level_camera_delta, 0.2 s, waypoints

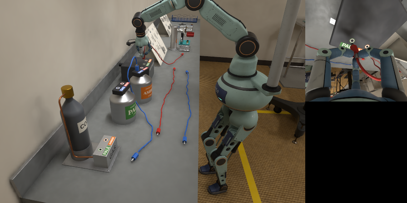R -58 501 1402, 10 96 25, 18 -26 95, 13, tips 0 -15 130, 11 8 132, -13 7 132. Base. Camera 1516, 0 53 85, 100 -1 0

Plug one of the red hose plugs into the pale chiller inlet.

R500508500500500500487t500505497i487493490m515494488
